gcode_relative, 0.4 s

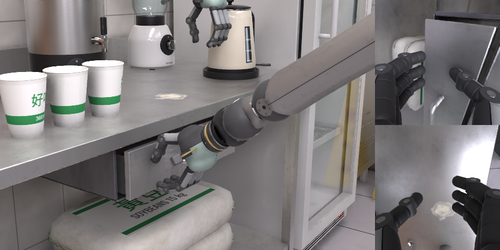R 543 -369 958, 8 -8 -99, -70 70 -12, 44, tips 0 -32 145, 23 30 146, 0 30 147, -23 30 146. L 703 26 727, 58 -57 -58, 41 -41 81, 35, tips 0 27 145, 23 -26 147, 0 -26 147, -23 -26 146. Camera 802 1039 1090, -14 -96 -25, -99 15 0

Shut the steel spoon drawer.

T1 G91 G1 X-0.1 Y-0.4 Z-0.1 A0.0 B0.0 C0.0 S44.1
T2 G91 G1 X6.3 Y-5.8 Z0.0 A0.0 B0.0 C0.0 S46.6
T2 M100 (thumb) 0.0 0.7 -0.9
